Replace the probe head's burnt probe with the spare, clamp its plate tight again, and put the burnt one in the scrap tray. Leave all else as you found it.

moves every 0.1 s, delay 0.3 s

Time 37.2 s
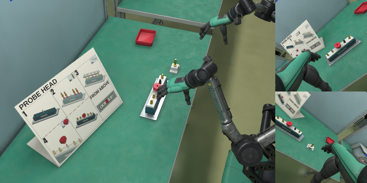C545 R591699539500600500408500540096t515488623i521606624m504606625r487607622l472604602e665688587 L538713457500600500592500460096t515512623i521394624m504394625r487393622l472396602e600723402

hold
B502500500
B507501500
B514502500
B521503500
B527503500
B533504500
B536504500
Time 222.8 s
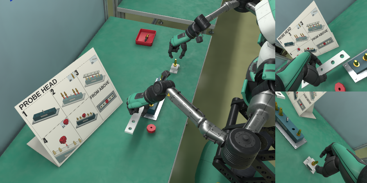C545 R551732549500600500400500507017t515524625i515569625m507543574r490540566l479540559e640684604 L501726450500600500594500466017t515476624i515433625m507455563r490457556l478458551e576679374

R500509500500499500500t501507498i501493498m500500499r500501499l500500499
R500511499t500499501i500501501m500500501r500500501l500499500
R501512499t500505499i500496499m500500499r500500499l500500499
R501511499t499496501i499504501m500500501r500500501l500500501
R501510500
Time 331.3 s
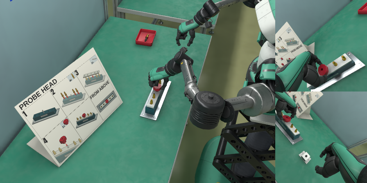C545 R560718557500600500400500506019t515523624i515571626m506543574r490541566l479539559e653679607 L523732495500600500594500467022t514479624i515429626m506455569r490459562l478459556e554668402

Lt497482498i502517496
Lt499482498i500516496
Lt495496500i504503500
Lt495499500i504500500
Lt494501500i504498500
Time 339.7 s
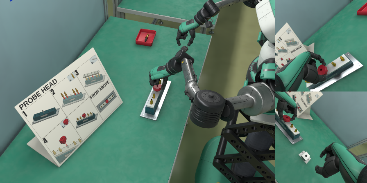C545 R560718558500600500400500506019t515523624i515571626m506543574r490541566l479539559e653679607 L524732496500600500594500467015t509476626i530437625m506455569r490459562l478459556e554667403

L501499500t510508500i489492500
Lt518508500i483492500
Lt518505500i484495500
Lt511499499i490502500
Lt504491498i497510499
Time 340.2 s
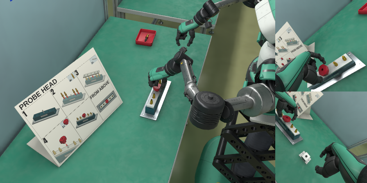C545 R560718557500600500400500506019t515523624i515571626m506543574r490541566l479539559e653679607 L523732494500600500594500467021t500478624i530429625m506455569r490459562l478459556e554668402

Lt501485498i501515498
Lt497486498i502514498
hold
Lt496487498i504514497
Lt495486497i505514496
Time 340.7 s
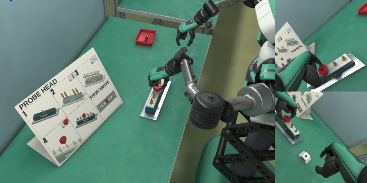C545 R560718557500600500400500506019t515523624i515571626m506543574r490541566l479539559e653679607 L523732495500600500594500467021t517478624i514429625m506455569r490459562l478459556e554668402

Lt493485497i506515496
Lt492484497i507516496
Lt491482497i506517496
Lt492481497i504517496
Lt493481498i501516497
Lt487494499i504503500
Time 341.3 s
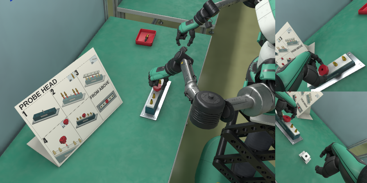C545 R560718557500600500400500506019t515523624i515571626m506543574r490541566l479539559e653679607 L524732495500600500594500467019t512478625i524431625m506455569r490459562l478459556e554667402

Lt487497498i504497500
Lt488499498i504496500
Lt498503499i500495500
L500499500t507507500i493493500
Lt516508500i485492500
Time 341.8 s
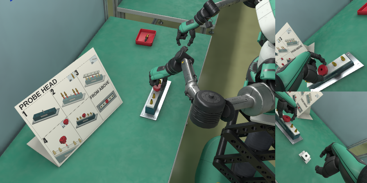C545 R560718557500600500400500506019t515523624i515571626m506543574r490541566l479539559e653679607 L524732495500600500594500467014t499474625i533436625m506455569r490459562l478459556e554667402

Lt519507500i482494500
Lt514502500i488499500
Lt507494499i495506499
Lt502487498i500513498
Lt500484498i501515498
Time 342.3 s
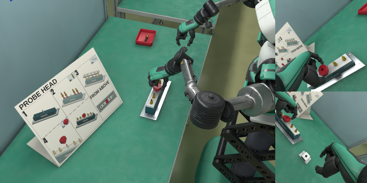C545 R560718557500600500400500506019t515523624i515571626m506543574r490541566l479539559e653679607 L523732495500600500594500467028t513482624i517425625m506455569r490459562l478459556e554667402

Lt497487498i502513498
Lt496487497i503513497
Lt495486497i504514497
Lt494485497i506514496
Lt492484497i506515496
Lt491483497i506516496
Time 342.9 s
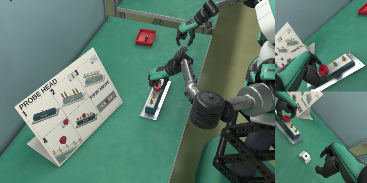C545 R560718557500600500400500506019t515523624i515571626m506543574r490541566l479539559e653679607 L523732495500600500594500467021t516478624i515430625m506455569r490459562l478459556e554667402

Lt491481497i505517496
Lt492481498i502516497
Lt493481497i499515497
Lt487496498i504499500
Lt485498498i505496500
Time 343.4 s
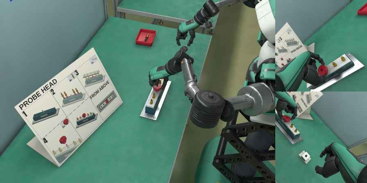C545 R560718558500600500400500506019t515523624i515571626m506543574r490541566l479539559e653679607 L524731495500600500594500467018t511477625i527433625m506455569r490459562l478459556e554667402

Lt489499498i504495500
Lt502505499i497493500
Lt513508500i488492500
Lt519508500i482493500
Lt517504500i485497500
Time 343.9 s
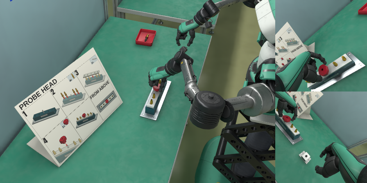C545 R560718557500600500400500506019t515523624i515571626m506543574r490541566l479539559e653679607 L523732494500600500594500467015t495474624i535434625m506455569r490459562l478459556e554667402

Lt509497499i492503500
Lt503489498i498511499
Lt500485498i501515498
Lt497486498i502514498
Li503513497
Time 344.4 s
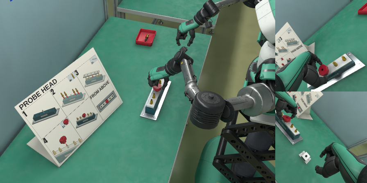C545 R560718557500600500400500506019t515523624i515571626m506543574r490541566l479539559e653679607 L523732495500600500594500467026t517481624i515426625m506455569r490459562l478459556e554667402

Lt496487497i504514496
Lt494486497i505514496
Lt493485497i506515496
Lt491483497i506515496
Lt491482498i505516497
Lt492481498i503516497
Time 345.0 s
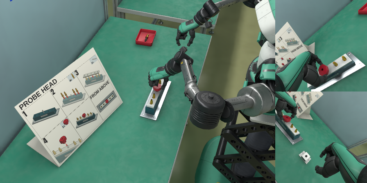C545 R560718557500600500400500506019t515523624i515571626m506543574r490541566l479539559e653679607 L523732495500600500594500467021t515478624i518430625m506455569r490459562l478459556e554667402

Lt493481498i501516497
Lt495485498i499512497
Lt492491498i500504499
Lt487497498i503497500
Lt487499497i504495500
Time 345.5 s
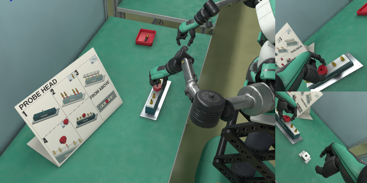C545 R560718558500600500400500506019t515523624i515571626m506543574r490541566l479539559e653679607 L524731496500600500594500467014t509476626i531438625m506455569r490459562l478459556e554667402

Lt497503498i499493500
Lt508507499i491491500
Lt516508500i485492500
Lt516506500i484495500
Lt498499500i501500500m500500501
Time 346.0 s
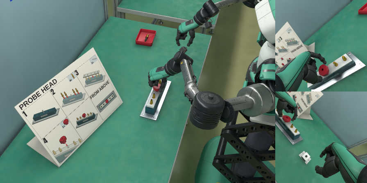C545 R560718557500600500400500506019t515523624i515571626m506543574r490541566l479539559e653679607 L523732494500600500594500467018t497476624i533431625m506455569r490459562l478459556e554667402

Lt503500500i497499500m500501504r500500502l500501502
Lt504500500i496499500m500501505r500501503l501502503
Lt507503500i495497500r500501503l501501503
Li498497500
Lt501502500i499498500l500500501
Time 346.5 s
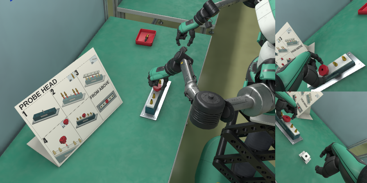C545 R560718557500600500400500506019t515523624i515571626m506543574r490541566l479539559e653679607 L523732495500600500594500467026t511481624i519425625m506456572r490459563l478460557e554667402

L501501499
hold
L500501500
hold
L500500500
L500501500
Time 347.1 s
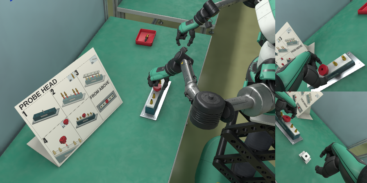C545 R560718557500600500400500506019t515523624i515571626m506543574r490541566l479539559e653679607 L524732494500600500594500467030t515484624i515422625m506456574r490460566l479461560e554668402

hold
L500501500
hold
L501501500
hold
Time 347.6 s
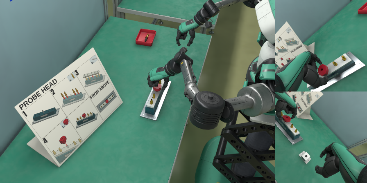C545 R560718557500600500400500506019t515523624i515571626m506543574r490541566l479539559e653679607 L523733495500600500594500467030t515484624i515422625m506456574r490460566l479461560e554668402

hold
L500500499
hold
hold
L500500500
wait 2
L500499500
L500498500
L500497500
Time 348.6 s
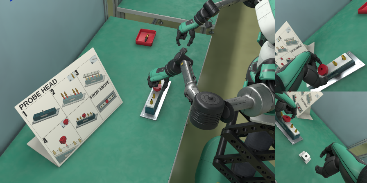C545 R560718557500600500400500506019t515523624i515571626m506543574r490541566l479539559e653679607 L523733494500600500594500467030t515484624i515422625m506456574r490460566l479461560e554668402

L500497500
L500497500
hold
hold
L501499500
hold
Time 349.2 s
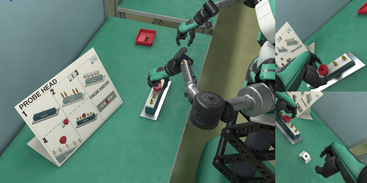C545 R560718557500600500400500506019t515523624i515571626m506543574r490541566l479539559e653679607 L523732494500600500594500467030t515484624i515422625m506456574r490460566l479461560e554668402

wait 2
Lt500495500i500505500
hold
Lt500495500i500505500
Lt500496500i500505500
Lt500496500i500505500
Lt499500500i500502500
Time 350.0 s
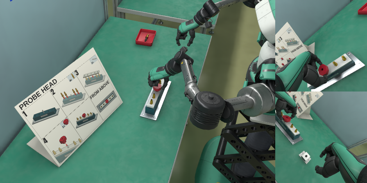C545 R560718557500600500400500506019t515523624i515571626m506543574r490541566l479539559e653679607 L524732494500600500594500467024t515480624i515426625m506456574r490460566l479461560e554668402

Lt500495499i501506499m500500499r500500499l500500499
Lt500490498i501511497m500500497r500500497l501500497
Lt501487498i502513497
Lm500500497r500500497l501499497
Lt501487497i502513497m500500497r500500497
Lm500500497l500500498
Lm500500497r500500497l500500498
hold
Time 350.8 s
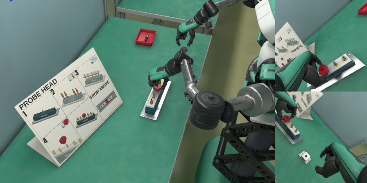C545 R560718557500600500400500506019t515523624i515571626m506543574r490541566l479539559e653679607 L523732494500600500594500467021t515478624i516429625m507456571r490460563l479461556e554668402

Lm500500497r500499497l500499498
hold
Lm500500497r500499498l500499498
hold
hold
Lm500499499r500499499l500499499
